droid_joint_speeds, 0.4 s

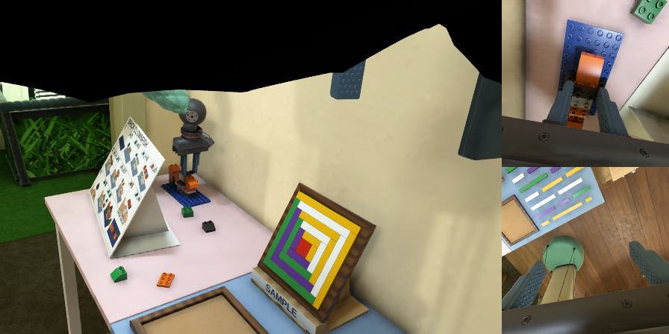R joints 65 71 -42 122 -84 115 -132, 599 -433 618, 0 0 -100, 0 -100 0, 110. L joints 76 64 -111 77 86 -57 -59, 736 678 102, -2 8 -100, -96 -26 0, 31. Torso joints 887. Base. Camera 423 -633 672, 35 86 -38, 93 -35 6

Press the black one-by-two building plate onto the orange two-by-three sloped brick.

[0.00, 0.00, 0.00, 0.00, 0.00, 0.00, 0.00, 0.00, -0.02, -0.01, 0.00, -0.02, 0.00, 0.02, 0.00, 0.99, 0.000, 0.000, 0.000, 0.000]
